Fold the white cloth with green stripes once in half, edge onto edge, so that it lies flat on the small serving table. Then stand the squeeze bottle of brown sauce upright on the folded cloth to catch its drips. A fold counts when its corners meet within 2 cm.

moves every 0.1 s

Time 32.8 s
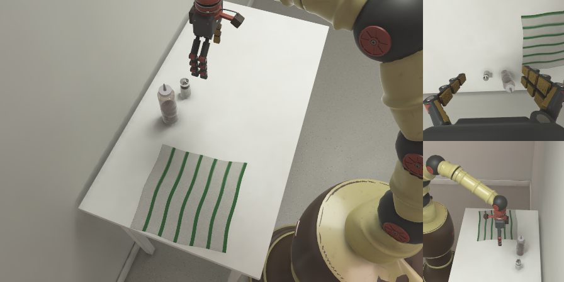C561 R498678415501600499465500406132e569582342

R501498498500500500460
R496502489500495500460
R489508475500487500460
R481515461500481500500
R477517453500479500460
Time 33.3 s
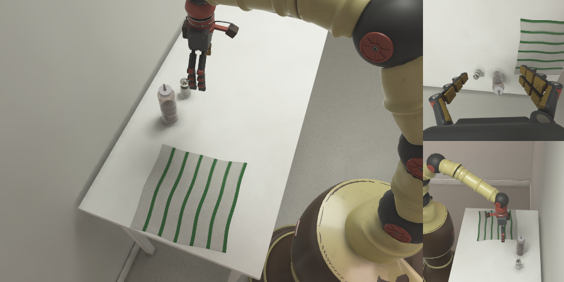C561 R493683405501600499483500401121e568582338

R475518450500479500460
R476519450500480501460
R476519451500480501460
R476519450500480501460
R475519450499479500460
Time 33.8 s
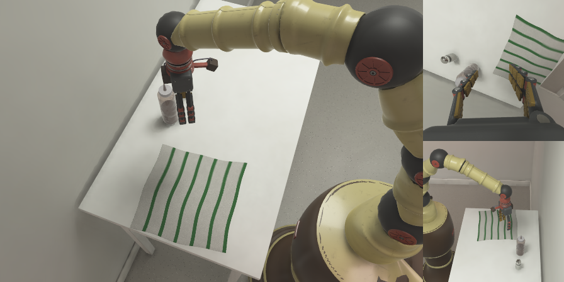C561 R480693381501600501519500402075e563582329

R475518451499479500460
R476519451499479501465
R476519451500480501500
R477519451500480501500
R476518452499479501500
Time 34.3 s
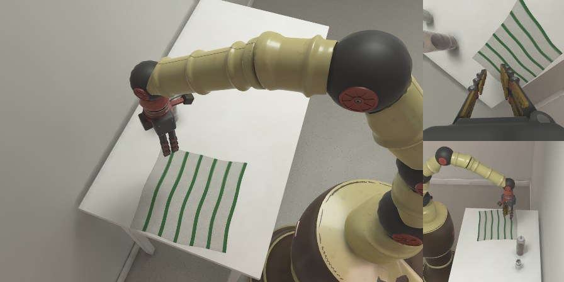C561 R467703356501600501553500415036e555584321

R476519452499479501500
R476519452499479501500
R476520451499479500500
R476519452500479501500
R476519452500480501500
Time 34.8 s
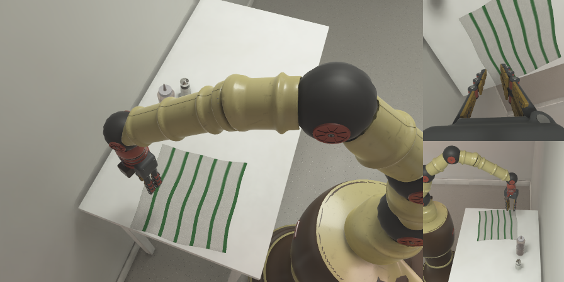C561 R454714331501600501580500440036e544590313

R477518453499480501500
R479521457499479501500
R481524463499479501500
R487525474499482501500
R493523486499487501500
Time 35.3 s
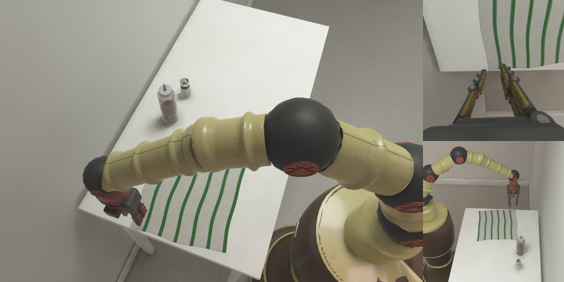C561 R444726313501600501595499470036e534599305

R500516496500493501500
R502506500
R502500501
hold
hold
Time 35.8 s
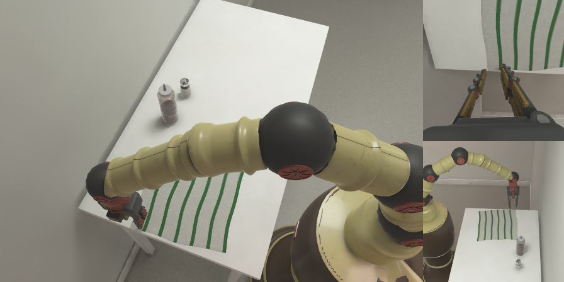C561 R444730312500600501596500474036e532601304

hold
hold
R502497501
R503496502
hold
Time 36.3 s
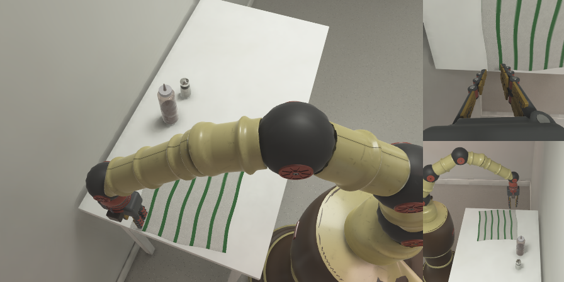C561 R445729313500600501596500474036e532600305

hold
hold
R500508501
R498517502
R498522502
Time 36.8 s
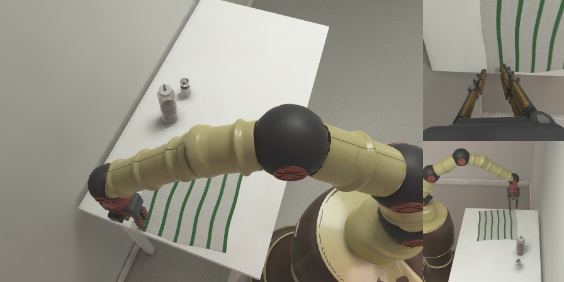C561 R444734313500600501596500474036e531603305

R497519502
R500516501
R501514501
R501510501
R502508501
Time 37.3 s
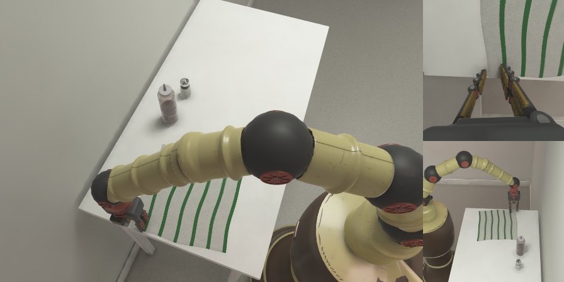C561 R443742313500600501596500474036e527608305

R502504501
hold
hold
hold
hold
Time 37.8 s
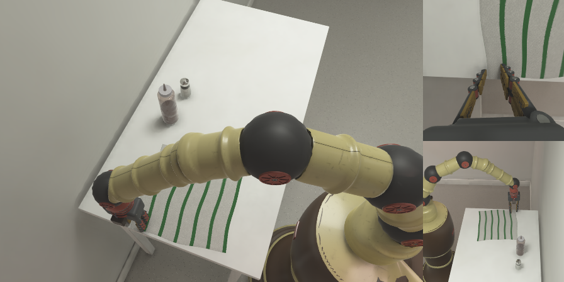C561 R443743313500600501596500474036e526608305

R501501500
R501503500
hold
hold
R503502500500500500491
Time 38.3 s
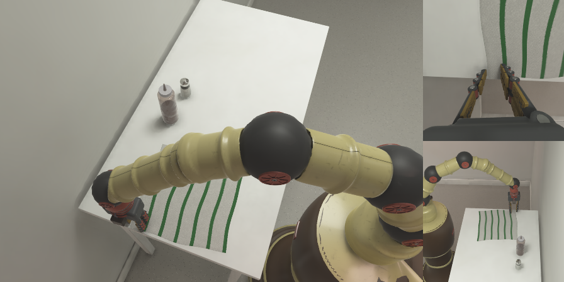C561 R443743313500600500596500474036e526609305

R505501500500500500482
R507501499
R508501499500500501474
R508502499
R507502499500500500490
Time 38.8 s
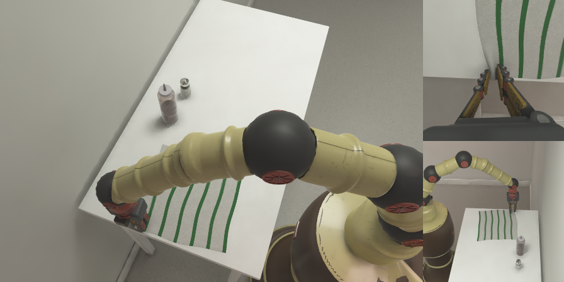C561 R446743313500600500597500474014e527607305

R506503499500500500491
R505502499500500500495
R505502499500500500495
R504502500500500500494
R504502500
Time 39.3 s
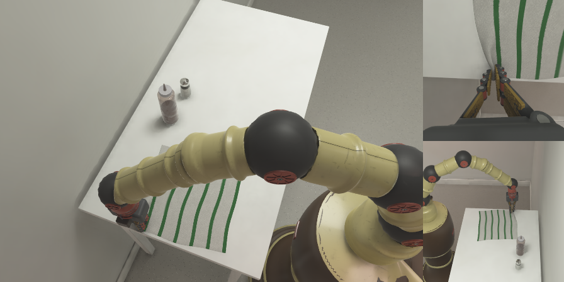C561 R447744312500600500597500474007e528607305

hold
R503502500
hold
hold
hold
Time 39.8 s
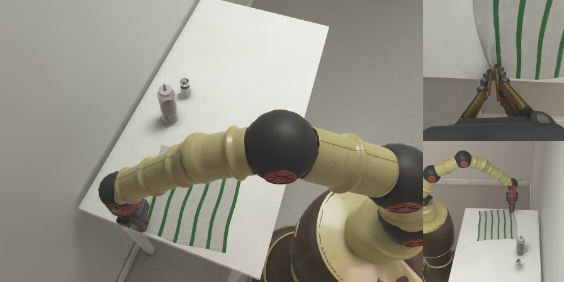C561 R447744312500600500597500474006e528607305

hold
R513492500
R524482499
R532471498
R535465497
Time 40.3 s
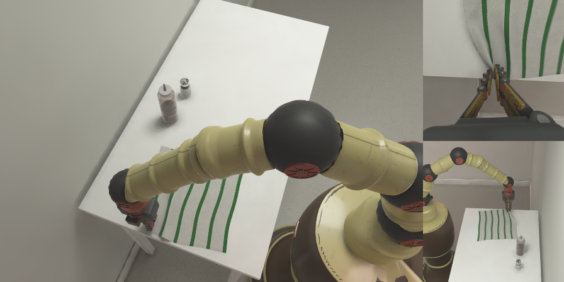C561 R456737312500600500597500474007e535600305

R534464496
R532464494
R530464492
R530463491
R531463490
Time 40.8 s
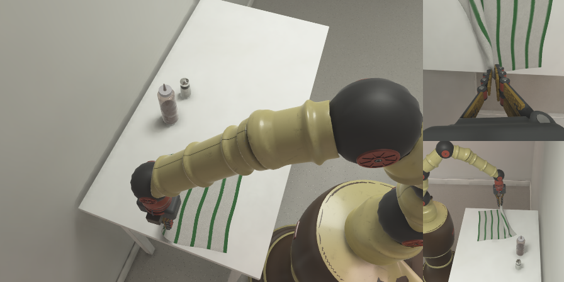C561 R471719308499600500596501474006e552585302

R534467490
R537480489
R540497489
R539514489
R537524490
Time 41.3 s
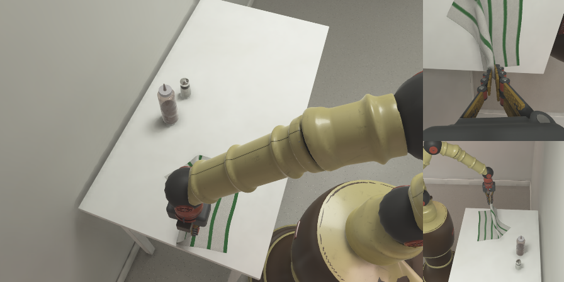C561 R490717302500600500597500474007e568577299

R535528490
R536529490
R534526491
R532524492
R525519494
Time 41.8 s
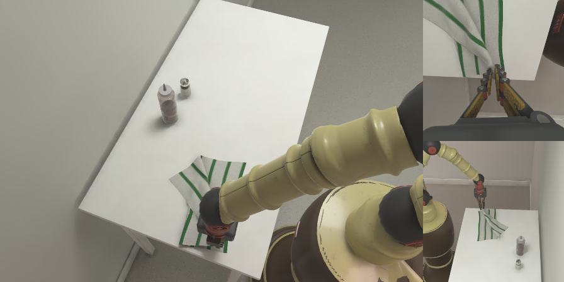C561 R506731297500600500597500474007e570579298

R519515495
R511508497
R505502499
hold
hold
hold
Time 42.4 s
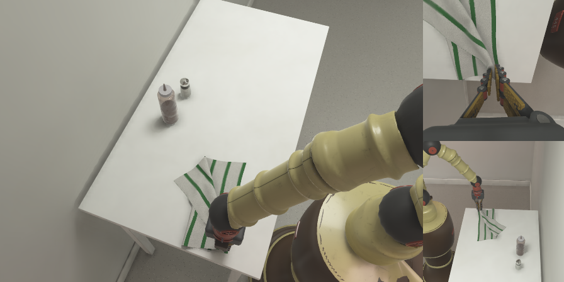C561 R509734296500600500597500474006e570579297

R501508501500499500500
R500517501500498500500
R500521500500498500500
R498515500500498501517
R501507500
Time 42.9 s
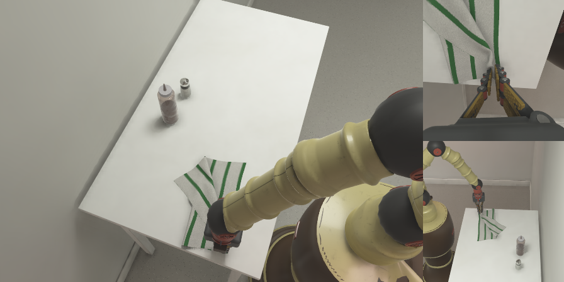C561 R508742296500600500597500477007e564583297

R502501501
hold
hold
hold
hold
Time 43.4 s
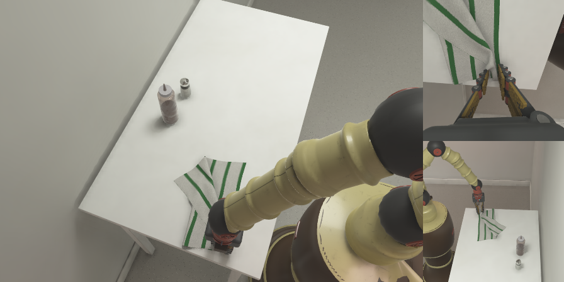C561 R509742296500600500597500477024e564583297

hold
hold
hold
R501482501500500500512
R499466504
R490458515500498500500
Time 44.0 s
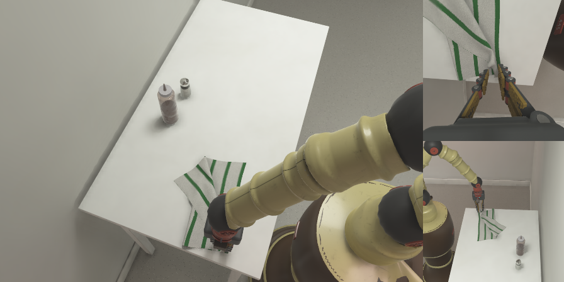C561 R508734297500600500597500477025e568580297

R483465528500496500500
R474479540500493500500
R470491546500491499500
R469498548501489499500
R469499548501488500500
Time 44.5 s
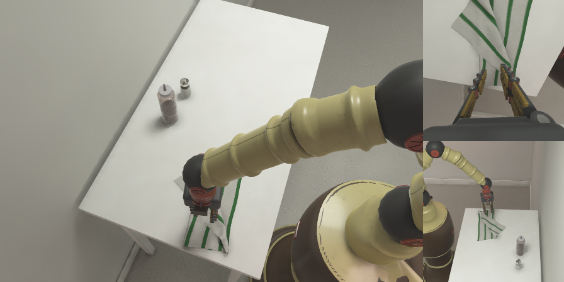C561 R494727317501600500600499492036e566580305

R471498548501488501500
R471497548501489501500
R470498549501489501500
R470499548501489501500
R471502544501488501500
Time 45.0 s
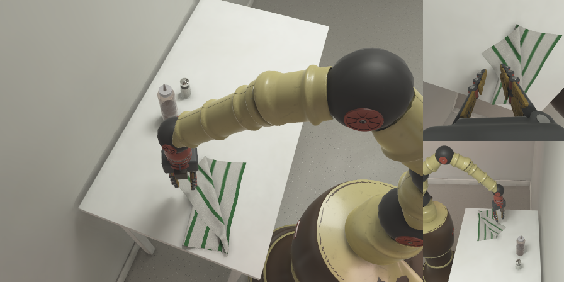C561 R479727341501600499599500511036e554587316

R476507538501488501500
R485513526501490500500
R493516514501493501500
R499511504501496501500
hold
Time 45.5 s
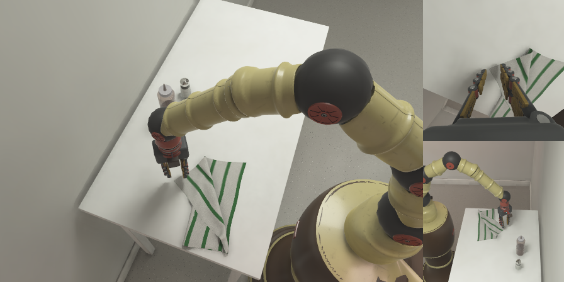C561 R473733350501600500597499524036e547593322

R501498500
hold
hold
hold
hold
R501498500
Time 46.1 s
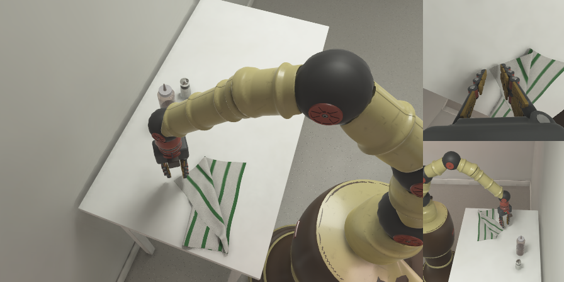C561 R473733350500600500597500524036e547593322

hold
hold
R501508499
R502517498500499500500
R503521498
R502517499
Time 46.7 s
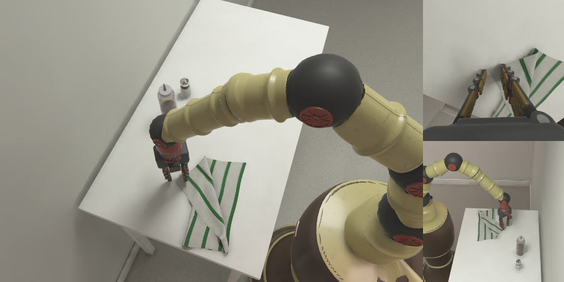C561 R473740349501600500597499525036e544596323

R502513500
R503509500500500500491
R504504501
R505501501500500501482
R506502502
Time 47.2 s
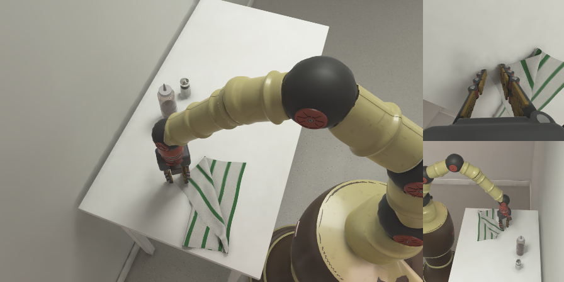C561 R474743349500600500597500525034e543598323

R507502502500500500474
R507502502
R506503502500500500490
R506503502500500500492
R506502501
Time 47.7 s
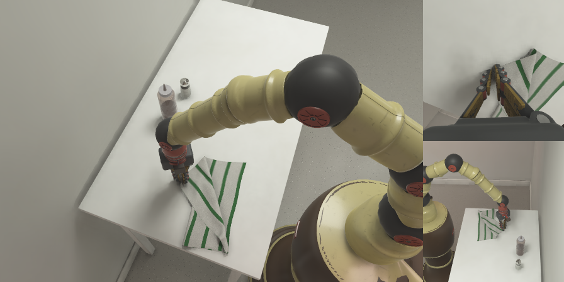C561 R476743350500600500597499525009e543598324

R506502501
R505502501500500500495
R504503500500500500493
R503502500500499500494
hold
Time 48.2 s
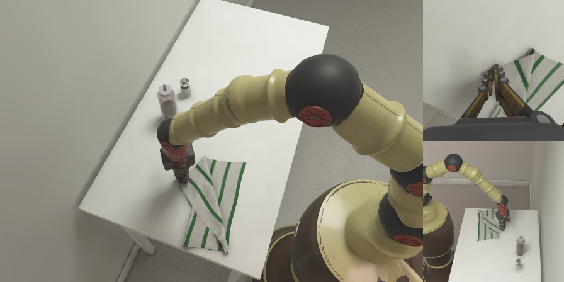C561 R477744350500600500597499526002e544597324

hold
hold
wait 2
R511493503
R521484505
R529474508
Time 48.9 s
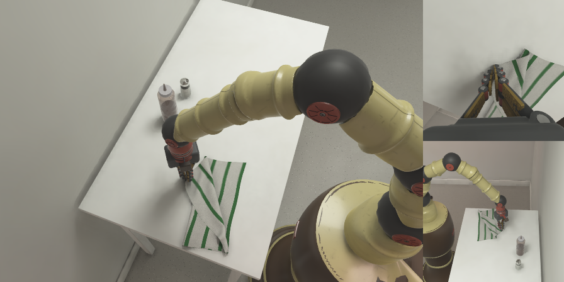C561 R481740351500600500597499526003e547595324

R531469508
R531467508
R531468509
R531468509
R532471509
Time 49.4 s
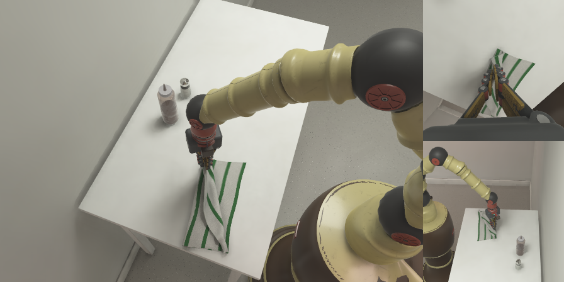C561 R497725355500600500597500526003e563583321

R536482509
R539497511
R539511511
R537519510
R534521509
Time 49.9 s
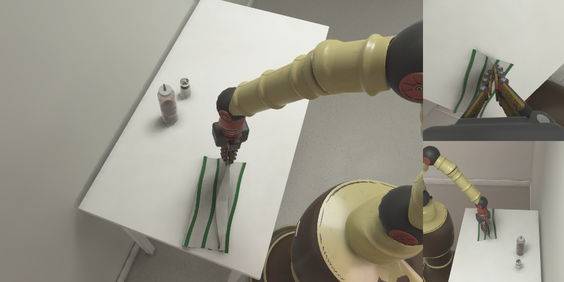C561 R515727360500600500597500526003e573579322

R530520508
R524515506
R519511504
R511505503
R505501501
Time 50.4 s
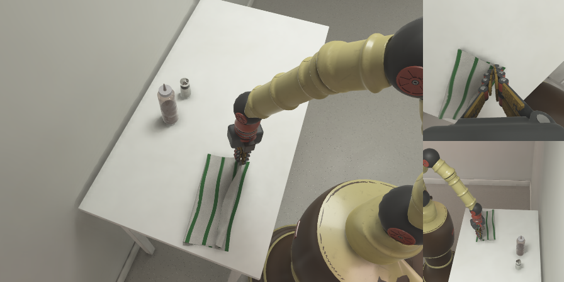C561 R524734363500600500597500526003e575581325

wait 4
R501499499
hold
hold
hold
R508505501
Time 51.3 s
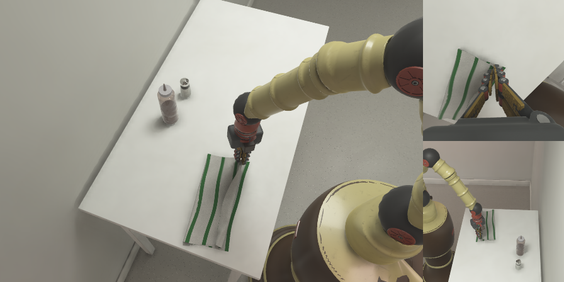C561 R524734362500600500597500526003e575581325

R514512503
R513517502
R506515502500501500521
R502509500
hold
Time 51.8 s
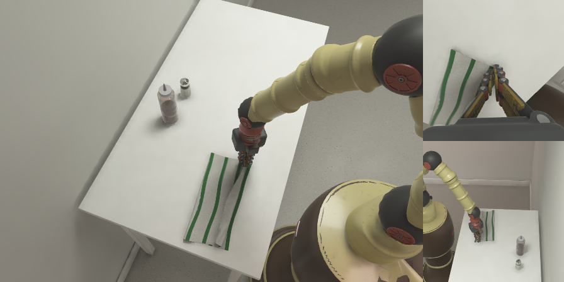C561 R528741363501600500597499525004e573584328

hold
hold
hold
R502499500
R507499502
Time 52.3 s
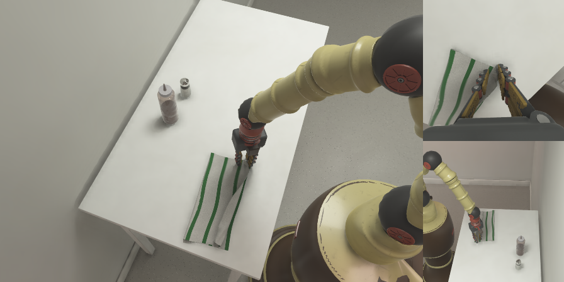C561 R528741363501600500597499525024e573584328

R513499503
R517499504
R516499503
R510502502
R504505501
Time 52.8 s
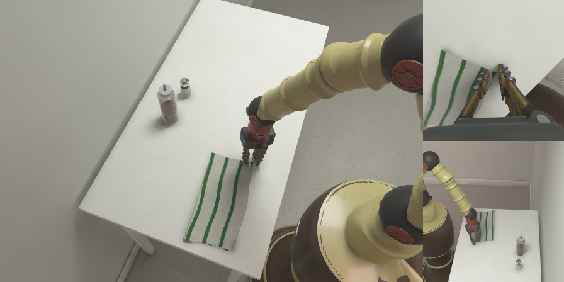C561 R534741365500600500597500525024e576583328

R501505500
hold
R502501499
R502500499
R502494499
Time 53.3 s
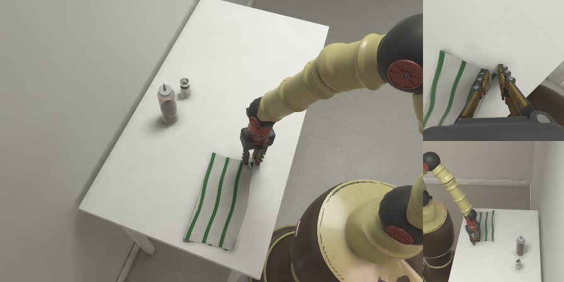C561 R534743365500600500597500525024e575584329

R501485499
R501471499
R501463499
R501472499
R501488499
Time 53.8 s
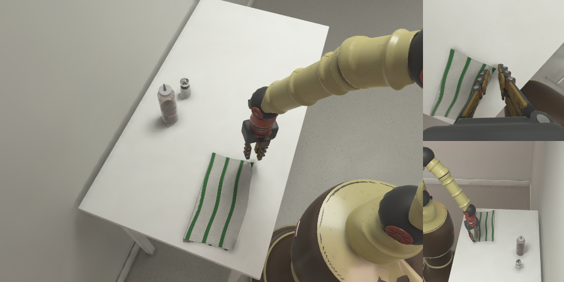C561 R535731365500600501597500525024e582578323

hold
hold
hold
R504508497
R507517495
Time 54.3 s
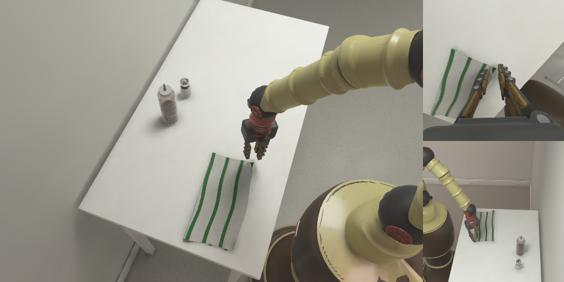C561 R534732365500600500597500525024e582578323

R508522496
R507518500
R509512501
R511507502
R512504502
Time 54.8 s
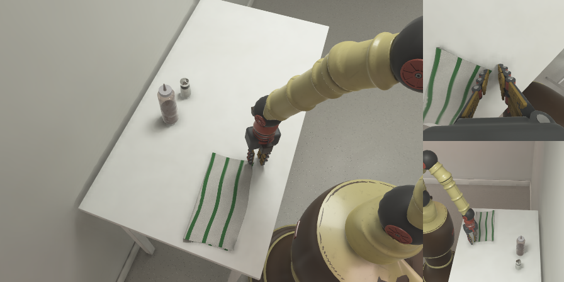C561 R539740364501600500597499525024e579582327

R512504502
R508504502
R504505501
hold
hold
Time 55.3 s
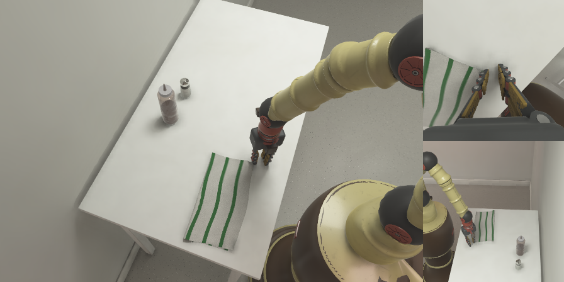C561 R542743365500600500597500525024e579583329

R501494499
R501485499
R499473495
R498467487
R493474470500504500500
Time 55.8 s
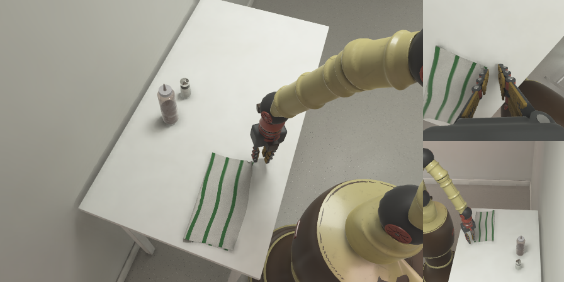C561 R541734363500600500597500525024e584578323

R489487455500508500500
R486497445499511500500
R485500444499513500500
R485501445499514501500
R486502445499514501500
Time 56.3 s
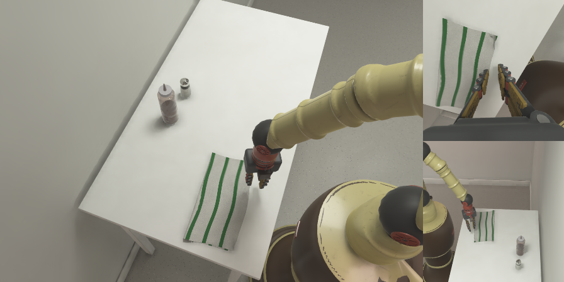C561 R534732339501600502600499507024e586575311

R486501445498514501500
R486500445498514501500
R487501445498514501500
R487502446498514501500
R487504450498513500500
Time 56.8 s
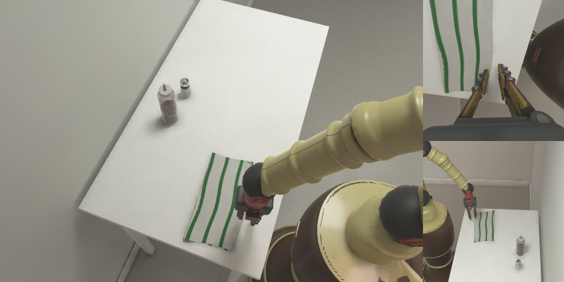C561 R527733312500600502598500482024e583575302

R488506456498513500500
R490508466498512500500
R493509476498509501500
R497505488498505501500
R500502496
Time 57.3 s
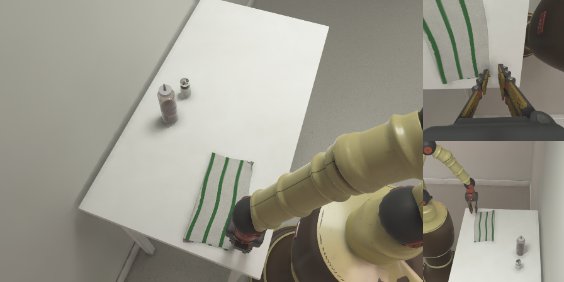C561 R522737296501600502594500466024e577578297

hold
hold
hold
hold
hold
hold
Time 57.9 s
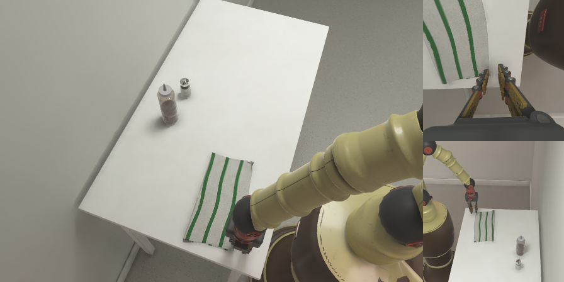C561 R522737296500600500594500466024e576578297

R502506501
R503513502
R503514501
R501510501
R502506500
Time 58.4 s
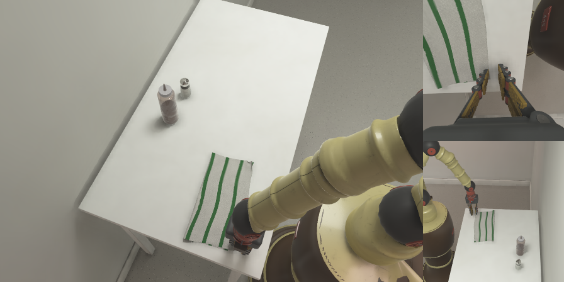C561 R522742296500600500594500466024e572581297

R502504501
hold
R501501501
R499501501
R498501502
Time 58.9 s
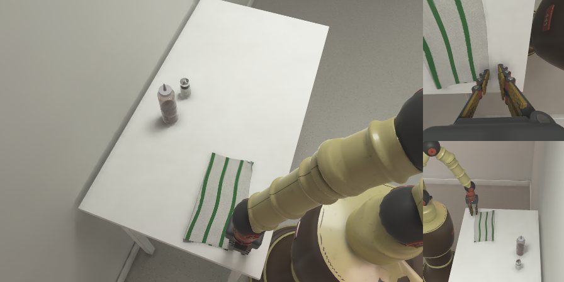C561 R521743296500600500594500466023e571581297

R497500502
R497500502
R498500502
R499499502
R500498501
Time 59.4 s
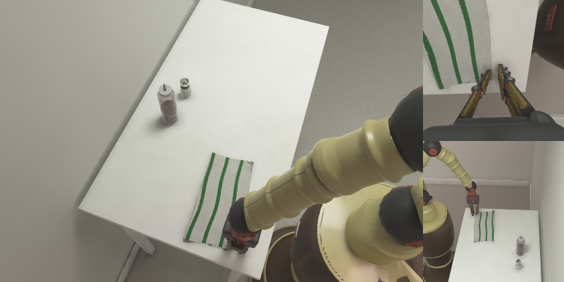C561 R520743297500600500594500466023e570582297

R501495501
R501489501
R501481501
R501472500
R501467500
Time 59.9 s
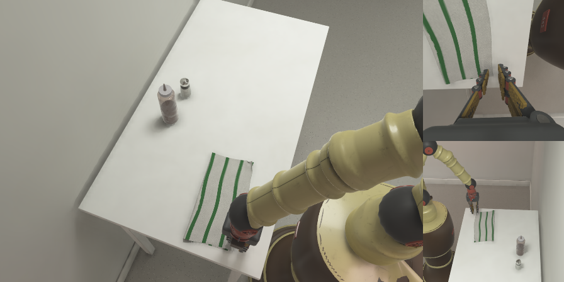C561 R520735297500600500594500466024e575578297

R502476500
hold
R501499501
hold
hold
